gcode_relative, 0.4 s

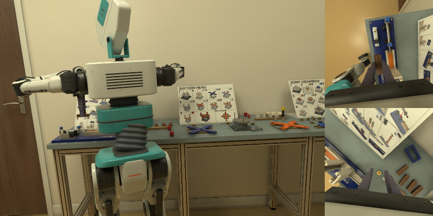R 449 -103 143, 11 8 -99, 29 -96 -5, 42. L 339 214 166, 0 1 -100, 95 -31 0, 24. Base. Camera -1137 151 434, 94 -28 -18, -30 -95 -5

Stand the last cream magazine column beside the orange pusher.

T1 G91 G1 X15.3 Y-44.8 Z-11.4 A-1.0 B2.6 C-13.9 S41.5
T2 G91 G1 X7.1 Y-46.4 Z-1.4 A-0.5 B-0.1 C0.1 S0.0
